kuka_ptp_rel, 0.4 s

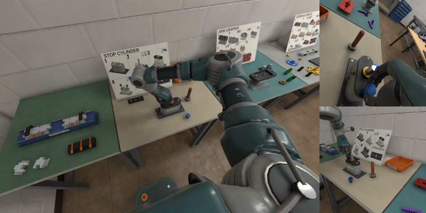R joints 82 33 -104 90 76 -109 168, 510 -190 121, -1 -1 -100, -33 -94 1, 19, tips 16 28 124, 24 61 125, 6 62 125, -10 43 56, -22 41 51. Torso joints 811. Base. Head -20 55. Camera 123 -28 671, 54 -20 -82, -34 -94 0

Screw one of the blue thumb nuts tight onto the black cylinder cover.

PTP_REL {A1 1.07, A2 1.10, A3 -0.89, A4 3.69, A5 -3.01, A6 1.18, A7 -4.40}
GRIP(5.5)
SET_thumb({thumb_x -1.0, thumb_y -17.4, thumb_z 4.9})
SET_index({index_x 1.7, index_y 9.2, index_z 2.7})
SET_middle({middle_x 0.2, middle_y 8.8, middle_z 3.1})
